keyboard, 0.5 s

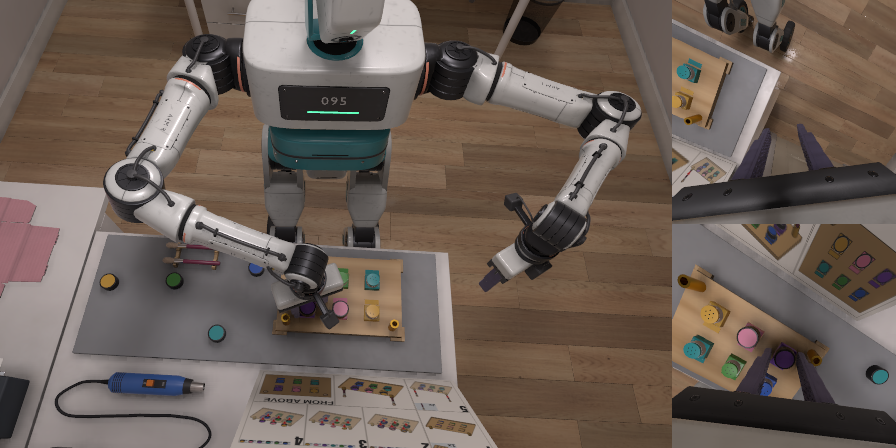R -17 935 248, 0 100 0, -93 0 -35, 46. L 380 858 294, 0 100 0, 86 0 51, 49. Base. Camera 989, 4 90 43, 100 -5 0

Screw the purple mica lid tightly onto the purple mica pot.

R> q46 j1 x12
